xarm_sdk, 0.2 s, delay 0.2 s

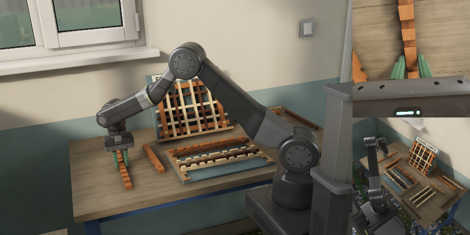R 462 504 817, 0 0 -100, 0 100 0, 26. Base. Camera -788 621 1481, 90 -25 -36, -29 -95 -6
arm.set_servo_cartesian([462.4, 504.1, 817.1, -179.8, 0.1, 179.9])
arm.set_gripper_position(204)
base.move(0.0, 0.0, 0.0)

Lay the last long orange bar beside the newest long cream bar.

arm.set_servo_cartesian([462.5, 504.2, 823.9, -179.9, 0.2, 179.9])
arm.set_gripper_position(2)
base.move(-0.1, 0.0, 0.0)
